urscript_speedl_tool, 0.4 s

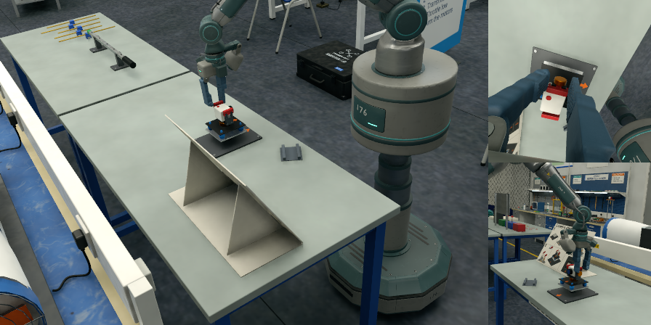R -152 777 1528, 0 100 -1, 84 0 54, 35. Base. Camera 915, -5 56 82, 100 9 0

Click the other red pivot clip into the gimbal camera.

speedl(in_tool([0.001, 0.000, 0.018, 0.00, 0.00, 0.00]), a=5)
rq_move(182)
set_base([0.000, 0.000, 0.000])
